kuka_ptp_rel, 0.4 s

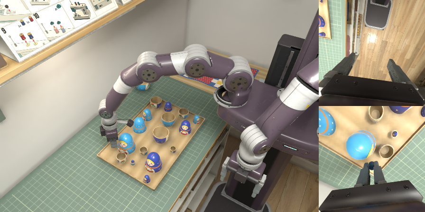R joints 57 70 17 60 0 33 -14, 322 -600 80, 0 0 -100, 68 73 0, 16. L joints -37 26 9 113 0 31 37, 349 -28 299, 0 0 -100, 0 100 0, 94. Torso joints 880. Base. Camera 862 0 1071, -60 -39 -69, -55 84 0

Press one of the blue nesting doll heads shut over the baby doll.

R: PTP_REL {A1 -0.72, A2 -3.27, A3 1.68, A4 3.29, A5 -0.14, A6 -1.85, A7 16.85}
R: GRIP(10.3)
L: PTP_REL {A1 0.03, A2 -0.05, A3 0.02, A4 0.07, A5 0.01, A6 -0.06, A7 -0.04}
